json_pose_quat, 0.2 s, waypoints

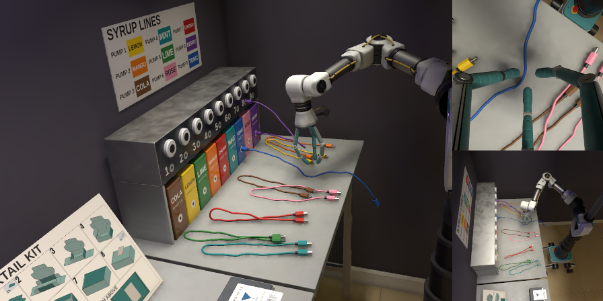R 492 -203 954, -16 0 -99, -1 100 0, 29, tips 0 -21 199, 18 10 199, -18 11 200. Base. Camera 143 1255 1681, 40 -82 -41, -91 -39 -10
{"arm": {"position": [0.492, -0.203, 0.954], "rotation": [0.078, 0.003, -0.997, 0.000], "gripper": 0.029, "thumb": [0.000, -0.021, 0.199], "index": [0.018, 0.010, 0.199], "middle": [-0.018, 0.011, 0.200]}, "base": [0.000, 0.000, 0.000]}

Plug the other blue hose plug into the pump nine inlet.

{"arm": {"position": [0.507, -0.201, 0.917], "rotation": [0.061, 0.020, -0.998, 0.000], "thumb": [0.000, -0.021, 0.200], "index": [0.018, 0.011, 0.200], "middle": [-0.019, 0.011, 0.200]}}
